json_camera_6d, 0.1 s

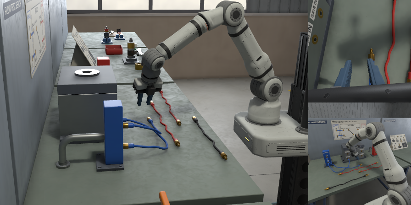R -43 -1 1707, -18 74 65, 92 -10 38, 30. Camera 630, 1 -95 -31
{"arm": {"position": [-0.043, -0.001, 1.707], "rotation": [-0.343, -0.667, 0.662, 0.921, -0.101, 0.376], "gripper": 0.030}}

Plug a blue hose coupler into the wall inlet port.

{"arm": {"position": [-0.042, 0.002, 1.708], "rotation": [-0.340, -0.667, 0.662, 0.922, -0.100, 0.373], "gripper": 0.030}}
